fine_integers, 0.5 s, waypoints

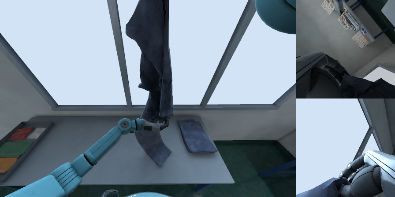R 532 -33 1101, 71 -35 -61, 40 -50 77, 0, tips 15 40 124, 24 53 125, 4 52 124. L 472 -82 540, 78 -61 -14, 62 79 0, 41, tips 15 -20 124, 21 -74 125, 4 -76 125. Base. Head 0 40. Camera 95 0 1015, 77 0 -64, 0 -100 0
53218,-3256,110131,21307,9440,7403,0,1477,4021,12355,2440,5297,12469,362,5213,12412,47163,-8183,54038,5662,16438,-4945,4063,1538,-1953,12426,2108,-7394,12491,437,-7638,12513,0,0,0,-4,6985

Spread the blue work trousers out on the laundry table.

53111,-3242,110296,21297,9451,7420,0,1817,6570,11204,1982,3765,11695,464,4530,12026,47115,-8182,54068,5662,16431,-4944,1907,1649,-3646,12129,2106,-6254,12391,440,-6805,12414,14,1,0,4,6985
